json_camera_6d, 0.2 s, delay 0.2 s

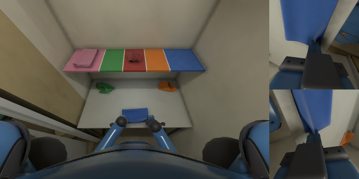R 127 265 814, -5 7 100, -9 -99 7, 6. L -99 293 833, -3 31 95, 10 95 -30, 3. Base. Head 0 54. Camera 1698, 0 -58 -81
{"right": {"position": [0.127, 0.265, 0.814], "rotation": [-0.995, 0.086, -0.054, -0.090, -0.994, 0.067], "gripper": 0.006}, "left": {"position": [-0.099, 0.293, 0.833], "rotation": [0.994, -0.085, 0.061, 0.100, 0.948, -0.303], "gripper": 0.003}, "base": [0.000, 0.000, 0.000], "head": [0.001, 0.948]}

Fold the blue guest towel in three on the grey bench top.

{"right": {"position": [0.127, 0.264, 0.813], "rotation": [-0.995, 0.086, -0.053, -0.090, -0.994, 0.058], "gripper": 0.004}, "left": {"position": [-0.099, 0.292, 0.831], "rotation": [0.995, -0.087, 0.058, 0.100, 0.956, -0.276], "gripper": 0.000}, "base": [0.000, 0.000, 0.000], "head": [0.000, 0.947]}
